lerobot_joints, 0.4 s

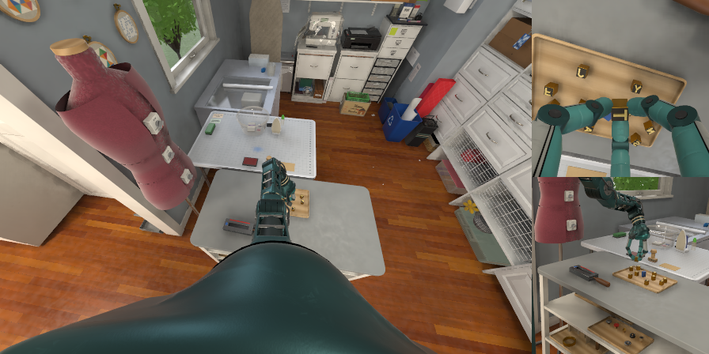R joints -6 38 41 -37 -93 -68, 548 -16 867, 0 1 -100, 23 97 1, 14, tips 0 -18 152, 14 8 152, -10 6 151. Torso joints 797. Base. Camera 102 10 1682, 57 8 -82, 14 -99 0
{"j1.pos": -6.0, "j2.pos": 38.0, "j3.pos": 40.6, "j4.pos": -37.0, "j5.pos": -93.3, "j6.pos": -68.1, "grip.pos": 10, "thumb_x.pos": 0.0, "thumb_y.pos": -17.9, "thumb_z.pos": 152.0, "index_x.pos": 14.4, "index_y.pos": 8.3, "index_z.pos": 152.1, "middle_x.pos": -10.0, "middle_y.pos": 5.8, "middle_z.pos": 151.4, "t1.pos": 797.0, "forward.pos": 0.0, "left.pos": 0.0, "turn_left.pos": 0.0}

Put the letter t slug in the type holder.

{"j1.pos": -6.2, "j2.pos": 37.3, "j3.pos": 42.2, "j4.pos": -36.6, "j5.pos": -94.5, "j6.pos": -67.0, "grip.pos": 0, "thumb_x.pos": 0.0, "thumb_y.pos": -10.5, "thumb_z.pos": 148.7, "index_x.pos": 6.4, "index_y.pos": 0.3, "index_z.pos": 146.9, "middle_x.pos": -3.8, "middle_y.pos": 2.2, "middle_z.pos": 147.9, "t1.pos": 796.7, "forward.pos": 0.0, "left.pos": 0.0, "turn_left.pos": 0.0}
